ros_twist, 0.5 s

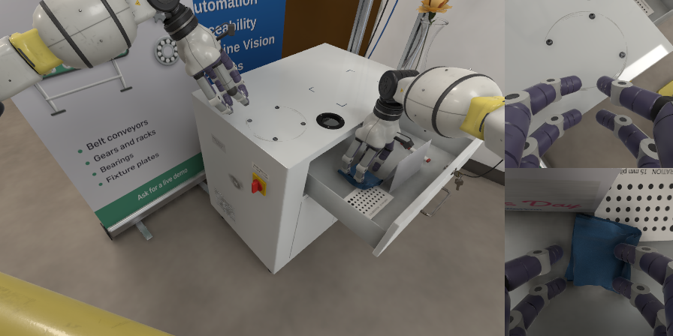R 945 -175 681, -4 3 -100, -82 56 5, 76, tips 29 -51 235, 29 51 235, -29 51 234, -29 -51 235. L 848 288 951, 17 -47 -87, -94 -35 0, 22, tips 30 24 234, 29 -24 235, -29 -24 235, -29 24 235. Camera 149 23 1397, 67 20 -71, 29 -96 0

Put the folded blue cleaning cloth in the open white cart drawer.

right_twist: {linear: {x: -0.005, y: 0.002, z: 0.000}, angular: {x: -0.01, y: -0.01, z: 0.00}}
right_gripper: {position: 0.076}
right_thumb: {thumb_x: 0.000, thumb_y: 0.000, thumb_z: 0.000}
right_index: {index_x: 0.000, index_y: 0.000, index_z: 0.000}
right_middle: {middle_x: 0.000, middle_y: 0.000, middle_z: 0.000}
right_ring: {ring_x: 0.000, ring_y: 0.000, ring_z: 0.000}
left_twist: {linear: {x: 0.000, y: 0.000, z: 0.000}, angular: {x: 0.00, y: 0.00, z: 0.00}}
left_gripper: {position: 0.022}
left_thumb: {thumb_x: 0.000, thumb_y: 0.000, thumb_z: 0.000}
left_index: {index_x: 0.000, index_y: 0.000, index_z: 0.000}
left_middle: {middle_x: 0.000, middle_y: 0.000, middle_z: 0.000}
left_ring: {ring_x: 0.000, ring_y: 0.000, ring_z: 0.000}
